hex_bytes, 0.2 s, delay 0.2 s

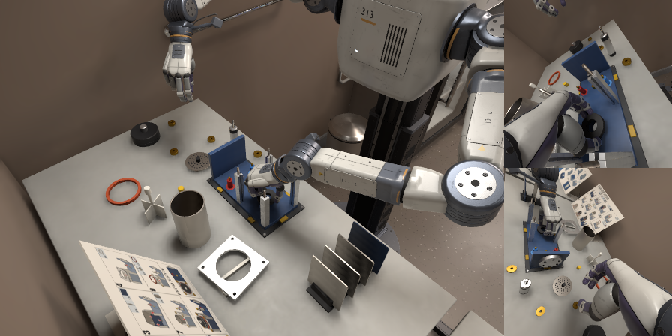R -201 580 879, 0 100 0, -10 0 -100, 28, tips 15 25 124, 23 69 125, 6 68 125, -10 41 66, -21 39 59. L 12 746 630, 0 100 0, 86 0 -51, 44, tips 15 -14 124, 24 -73 125, 6 -73 125, -10 -42 56, -22 -41 51. Base. Camera 1678, -2 71 70, 100 3 0

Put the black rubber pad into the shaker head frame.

800800800800800800B428008008008008008008008008008008008008008008007FE7F880A800800800B30800800800800800800800800800800800800800800800800800800
